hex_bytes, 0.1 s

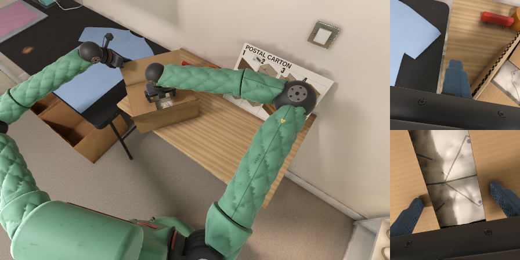R -179 782 625, -7 97 24, 95 -1 31, 109. L -348 714 801, 45 71 54, 77 0 -64, 0. Camera 1703, -2 87 49, 100 2 0

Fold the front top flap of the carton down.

8008048028008008000127F77FD802800800800FF7
